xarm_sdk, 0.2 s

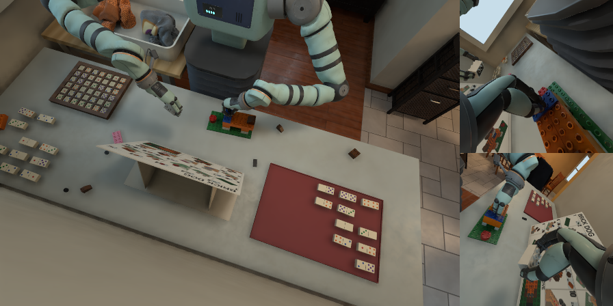R 400 -82 937, -8 3 -100, 36 93 0, 42, tips 13 11 104, 18 65 105, 4 66 105. L 286 97 825, 0 -1 -100, -10 100 -1, 0, tips 11 -35 104, 18 -37 103, 3 -38 103. Base. Camera 777 199 1597, -39 -6 -92, -30 95 6
right.set_servo_cartesian([400.2, -81.5, 936.6, 179.9, -4.9, 159.0])
right.set_gripper_position(447)
right.move_thumb(12.8, 10.7, 104.4)
right.move_index(17.6, 65.5, 105.1)
right.move_middle(3.6, 65.9, 105.4)
left.set_servo_cartesian([286.5, 96.8, 824.7, -179.5, 0.0, -174.3])
left.set_gripper_position(0)
left.move_thumb(10.6, -35.3, 103.9)
left.move_index(17.8, -36.6, 103.3)
left.move_middle(3.4, -38.2, 103.3)
base.move(0.0, 0.0, 0.0)

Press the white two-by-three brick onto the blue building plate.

right.set_servo_cartesian([401.3, -80.9, 936.4, 180.0, -5.0, 159.0])
right.set_gripper_position(294)
right.move_thumb(13.4, 27.9, 101.5)
right.move_index(18.1, 54.9, 103.6)
right.move_middle(4.0, 59.5, 104.2)
left.set_servo_cartesian([287.4, 97.7, 824.4, -179.5, -0.1, -174.3])
left.move_thumb(13.7, -41.1, 102.6)
left.move_index(16.8, -35.6, 103.3)
left.move_middle(3.4, -39.2, 104.3)
